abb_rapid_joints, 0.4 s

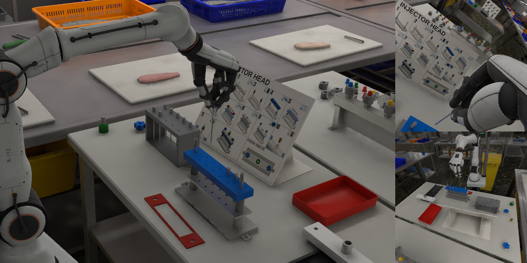R joints 15 -7 92 -13 63 -23, 603 -106 1170, 7 -1 -100, 98 -18 7, 0, tips 21 55 177, 34 74 178, 9 77 178, -14 60 82, -31 59 74. Torso joints 401. Base. Camera -425 -1088 1811, 62 63 -46, 72 -69 4
MoveAbsJ [14.8,-6.8,91.9,-13.0,63.2,-22.6], vmax, fine, tool0;
g_MoveTo 0.0;
Set_thumb [21.1,55.3,176.7];
Set_index [33.8,73.5,177.9];
Set_middle [8.9,77.5,177.5];
Set_ring [-14.5,59.6,81.6];
Set_little [-30.6,58.5,73.8];
Set_torso [401.2];
Set_base [0.0,0.0,0.0];

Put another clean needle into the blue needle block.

MoveAbsJ [22.9,-7.0,97.1,-5.0,58.4,-31.9], vmax, fine, tool0;
Set_thumb [21.7,63.2,175.0];
Set_index [32.7,70.1,177.0];
Set_middle [8.8,74.2,176.0];
Set_ring [-14.6,59.2,81.8];
Set_little [-29.8,58.2,74.5];
Set_base [0.0,-0.1,0.0];
